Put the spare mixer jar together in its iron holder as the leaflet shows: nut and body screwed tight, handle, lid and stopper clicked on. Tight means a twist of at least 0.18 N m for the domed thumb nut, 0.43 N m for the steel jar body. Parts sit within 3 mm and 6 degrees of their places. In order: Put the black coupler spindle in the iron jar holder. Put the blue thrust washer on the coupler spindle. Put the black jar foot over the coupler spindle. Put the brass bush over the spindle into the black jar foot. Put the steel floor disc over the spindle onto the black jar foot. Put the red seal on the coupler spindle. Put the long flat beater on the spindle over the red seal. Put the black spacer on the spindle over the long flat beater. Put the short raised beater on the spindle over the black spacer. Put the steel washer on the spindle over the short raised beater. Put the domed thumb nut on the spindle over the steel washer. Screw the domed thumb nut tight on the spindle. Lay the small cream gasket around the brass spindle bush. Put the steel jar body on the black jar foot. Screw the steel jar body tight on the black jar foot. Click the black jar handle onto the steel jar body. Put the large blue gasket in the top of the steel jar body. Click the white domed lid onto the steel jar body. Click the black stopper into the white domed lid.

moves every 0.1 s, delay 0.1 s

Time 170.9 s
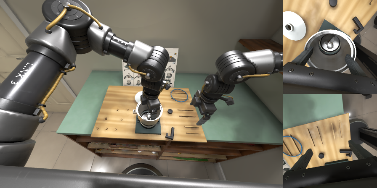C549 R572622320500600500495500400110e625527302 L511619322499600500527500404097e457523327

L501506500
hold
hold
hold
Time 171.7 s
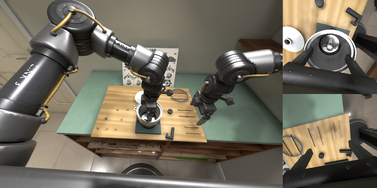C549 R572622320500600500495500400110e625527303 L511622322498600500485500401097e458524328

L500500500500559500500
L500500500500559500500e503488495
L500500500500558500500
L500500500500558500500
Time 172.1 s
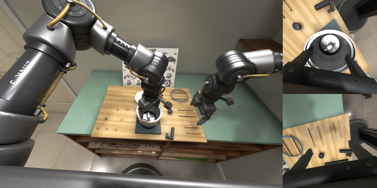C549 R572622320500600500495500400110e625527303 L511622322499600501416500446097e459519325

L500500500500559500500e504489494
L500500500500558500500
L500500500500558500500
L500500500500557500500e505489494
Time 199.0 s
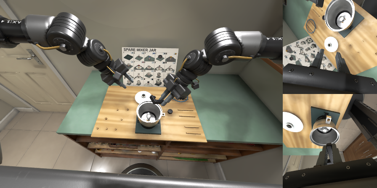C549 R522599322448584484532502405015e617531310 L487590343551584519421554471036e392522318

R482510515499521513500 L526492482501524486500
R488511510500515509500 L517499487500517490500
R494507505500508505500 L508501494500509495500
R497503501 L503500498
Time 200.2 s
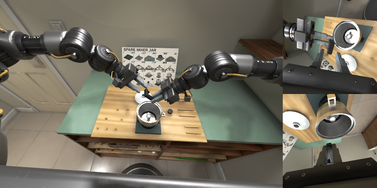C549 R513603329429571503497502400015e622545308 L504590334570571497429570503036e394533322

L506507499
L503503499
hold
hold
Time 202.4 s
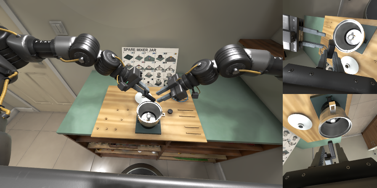C549 R522597329431572503498502400034e628541303 L507594334570571498429570503017e397535324

R560508518499501485500e511481485 L513504497499479511500
R563513521499501483500e506483490 L518505495497472515500
R565517521499501482500e500485495 L522507492495465518500
R564519522499500481500 L524509490492460520500
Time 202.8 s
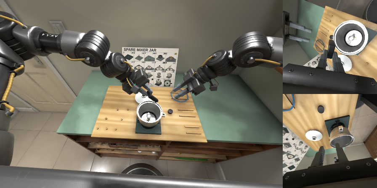C549 R549600337449586503497501400034e634533296 L513596333555582516422558476017e420522328

R563520522499500481500 L525509489489457519500e603461489
R562521522499501481500 L524510487486456518500e595475483
R560522522499501481500 L523511485484456515500
R559523522499501481500 L524512483482457512500
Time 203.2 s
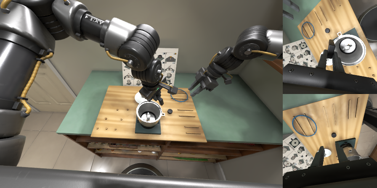C549 R574608346471596501496500400034e631530298 L522600328519596523441529425017e457512323

R554524521499501482500 L524515483481460508500e552514489
R547523518499500484500 L522519485483466505500e537515492
R536520514500500487500 L516523490488476502500e524519498
R524516509500500491500 L507527495495488501500e511521503
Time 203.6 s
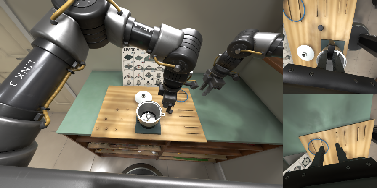C549 R594617353491600500496499400034e627530301 L531606322501600505483505402017e472516319

R512512505500500495500 L501527498
R505506502 L499524499500500499500
L500517500
L500508500
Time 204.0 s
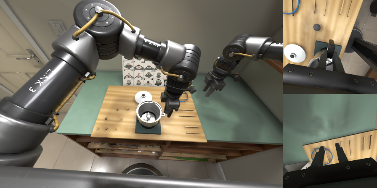C549 R601622356499600499496499400034e625532304 L533616321500600500494500400017e476524321

hold
hold
R499499500
hold
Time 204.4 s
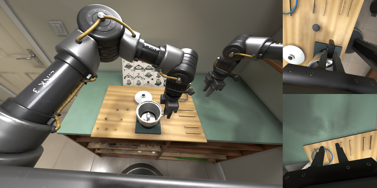C549 R601622356500600500496500400034e625532304 L533618321500600500493500400017e476526321

hold
hold
R499499500
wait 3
L497504500
L495508500499500500500
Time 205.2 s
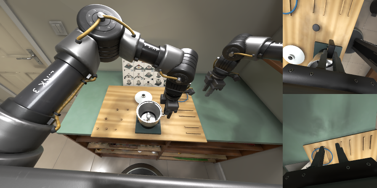C549 R601621356500600500496500400034e625532304 L533618321500600500493500400017e476526321

L495509500
L497506501
L499505501
L500504500
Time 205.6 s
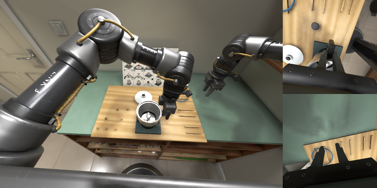C549 R601621356500600500496500400034e625532304 L532621321500600499493499400017e475528322

L500504500
hold
hold
hold
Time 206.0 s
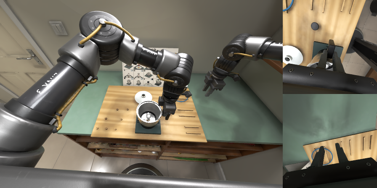C549 R601621356500600500496500400034e625532304 L532623321500600499493499400017e475529323

L500501500
L500503500
L500505500
L500505500
L500505500
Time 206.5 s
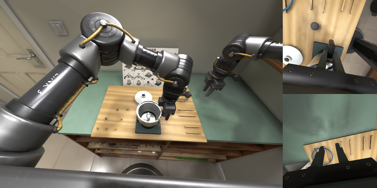C549 R601621356500600500496500400034e625532304 L532624321500600499493499400017e475530323

L500505500
L499505500
L499505500500500500500
hold
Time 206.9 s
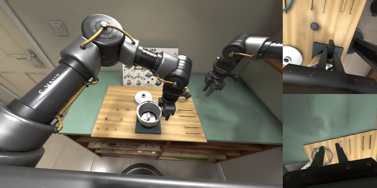C549 R601621356500600500496500400034e625532304 L532625321501600499493499400017e475531323

hold
L500502500
L499499500
hold
hold
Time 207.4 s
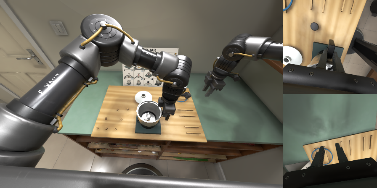C549 R601621356500600500496500400034e625532304 L532624321501600499493499400017e475530323

L500499500
hold
hold
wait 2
L499498500
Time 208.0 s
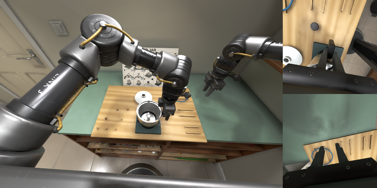C549 R601621356500600500496500400034e625532304 L532624321501600499494499400017e475530323

hold
hold
hold
L500497499
hold
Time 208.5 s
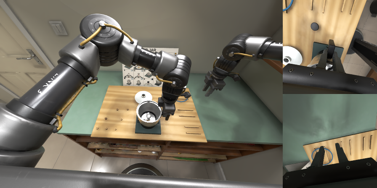C549 R601621356500600500496500400034e625532304 L532624321502600499494499400017e474530323

hold
L499497500
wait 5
L500497499
hold
hold
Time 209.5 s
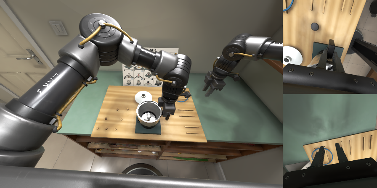C549 R601621356500600500496500400034e625532304 L532624321502600499493499400017e474530323

R500500499
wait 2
L499500499
L499501499
L499501499
L500500499500500500517
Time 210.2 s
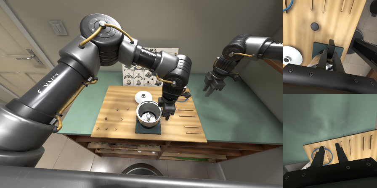C549 R601622356500600500496500400034e625532304 L532624321501600499493499400017e475530323

hold
hold
L499500500
L499498500
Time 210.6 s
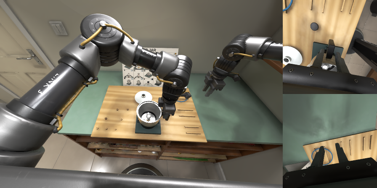C549 R601622356500600500496500400034e625532304 L532624321501600499493499400034e475530323

L500488500
L498477501
L485473508e484477500
L469475515
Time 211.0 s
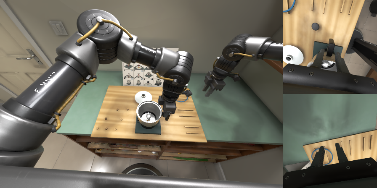C549 R601622356500600500496500400034e625532304 L532620321501600499493499400034e474527323

L454482524
L445491528
L440497531500499501500
R498500501500500500540 L439500531e446495507
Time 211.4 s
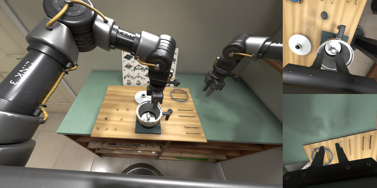C549 R601621356500600500496500400034e625532304 L512612331501600499493500400034e451520328

R492503505500500500540 L441502530e449497504
R484507511500500500540 L441503529e449499502
R474511518500500499538 L441505530e451502500
R466514523 L440507531500499500500e454504498
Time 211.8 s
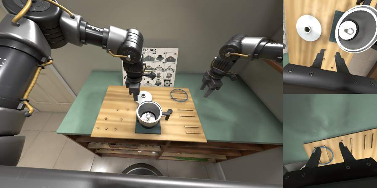C549 R596624359500600500496500400069e619534309 L487613344500600500494500400034e429520329

R460518528 L440509532e457506496
R459520529 L443510530e463506495
R463520525 L449510526
R471518520 L458510521
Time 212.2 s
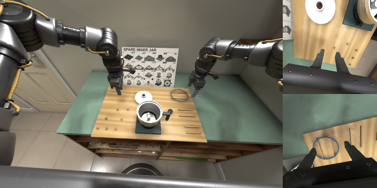C549 R582630369500600499496499400086e606538317 L466616355501600499495499400034e417522327

R480516514 L470511515
R488513509 L481510510
R495508504 L491506504501499501500
R499503501 L497502501
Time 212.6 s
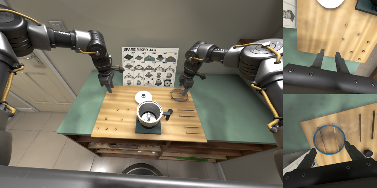C549 R573637375500600499496499400086e594544322 L453620362501600499495499400034e409525326

hold
hold
hold
hold
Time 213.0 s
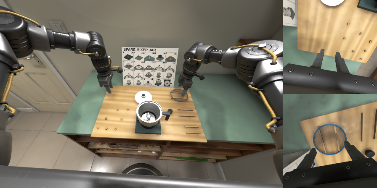C549 R572637376500600500496500400086e593545323 L451621362500600500496500400034e408525326

L501501501
hold
hold
hold
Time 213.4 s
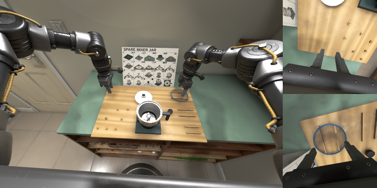C549 R572637376500600500496500400086e593545323 L452621363500600500496500400034e409526326

hold
R500511500
R500522500 L500500500
R500527499
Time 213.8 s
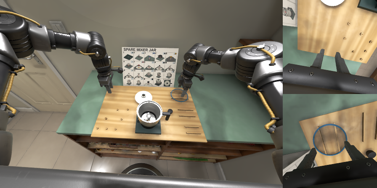C549 R572640376500600500496500400086e593546323 L452621363500600500496500400034e409526327

R500524500
R500518499
R500510500
R500504500
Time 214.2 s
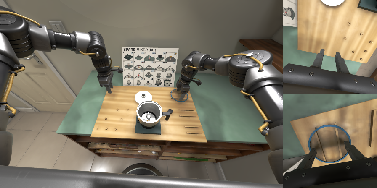C549 R572649375500600499496499400086e592553323 L452621363500600500496500400034e409526326

R500501500500500501517
R500500500500501501500
R501500500500502500500
hold
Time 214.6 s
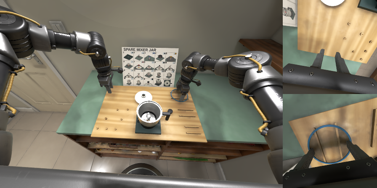C549 R572650376499600500495500400098e592554323 L452621363500600500496500400034e409526326

hold
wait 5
R501500499
hold
hold
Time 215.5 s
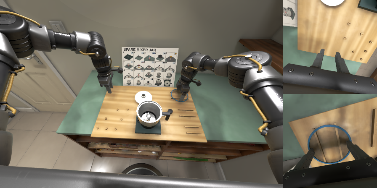C549 R572650376500600500494500400098e592554323 L452621363500600500496500400034e409526326

hold
R499488499e502489501
R497476497e504480498
R489463491e510471497
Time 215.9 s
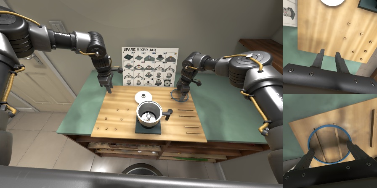C549 R572647375500600500494500400098e593550323 L452621362500600500496500400034e409526326

R479459482e510468495
R469458473e509469494
R462460467
R458462464500499500500e497469496
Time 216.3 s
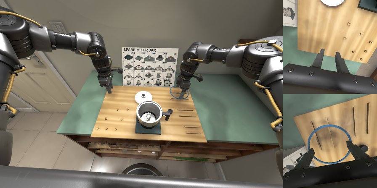C549 R565633369500600500494500400098e596540321 L452622363500600500496500400034e409526327

R456466462e491468497
R454470460e485470498
R453474459e479470498
R453477459e475474499
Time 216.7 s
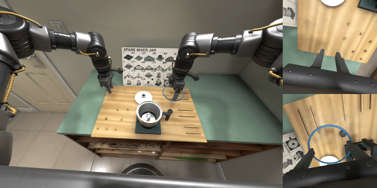C549 R547619353500600501495501400098e594528320 L452622363500600500496500400034e409526327

R451479458e473479500
R451482457
R452487458
R455495461
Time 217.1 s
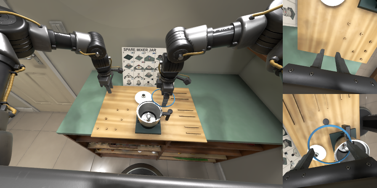C549 R528610337500600501495501400098e583519320 L452622363500600500496500400034e409526327

R462503467499499501500
R475511477
R487515488
R495511496
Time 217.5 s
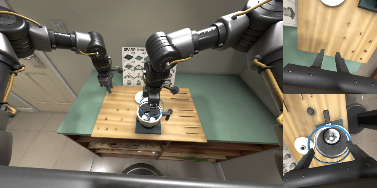C549 R513610323500600500495500400098e570519322 L452622363500600500496500400034e409526327

hold
hold
hold
R500506499
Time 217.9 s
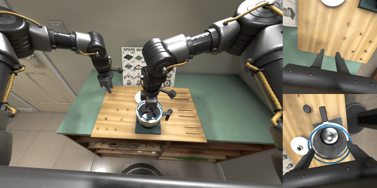C549 R511613322500600500495500400098e568521322 L452622363500600500496500400034e409526326

R500512500
R501513500
R501509500
R500506500
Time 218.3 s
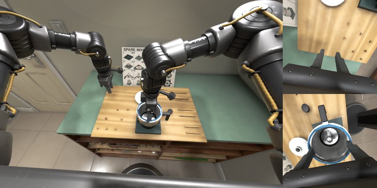C549 R511617322500600500495500400098e568524323 L452622363500600500496500400034e409526326

R500505500
R500505500
R500504500
hold
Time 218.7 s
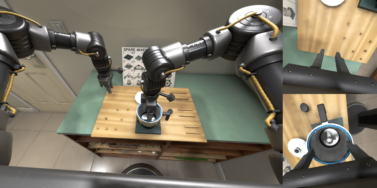C549 R511619322499600500495500400098e568526324 L452622363500600500496500400034e409526327

R500501500
hold
R500500499
hold
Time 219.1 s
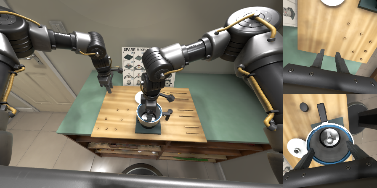C549 R511620322499600500495500400098e568527324 L452622363500600500496500400034e409526326

R500500500500500500490
R500500500500500500490
R500500500500500500490
R500500499500500500490
hold
